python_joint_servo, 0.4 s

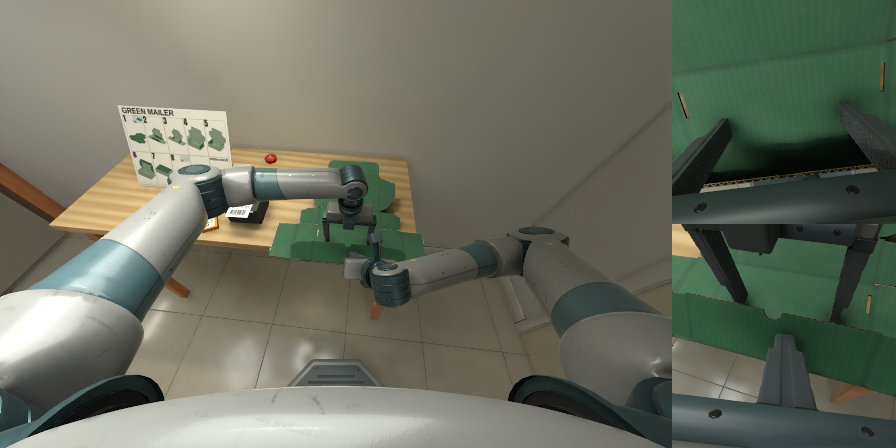R joints 55 32 -99 138 6 -93 104, 477 -55 858, 66 20 -72, 9 -98 -20, 0. L joints 72 11 -93 93 72 -85 78, 549 -39 835, 0 0 -100, -9 -100 0, 125. Torso joints 751. Base. Head 0 52. Camera 126 0 1469, 62 0 -79, 0 -100 0
right.servo_j([0.961, 0.552, -1.736, 2.401, 0.096, -1.620, 1.808])
right.gripper.move(0.000)
left.servo_j([1.258, 0.191, -1.615, 1.616, 1.257, -1.484, 1.354])
left.gripper.move(0.125)
torso.move(0.751)
base.move(0.000, 0.000, 0.000)
head.move(0.001, 0.907)

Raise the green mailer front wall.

right.servo_j([0.991, 0.709, -1.658, 2.484, 0.371, -1.409, 1.797])
left.servo_j([1.247, 0.189, -1.623, 1.607, 1.247, -1.472, 1.350])
torso.move(0.749)
head.move(-0.001, 0.907)
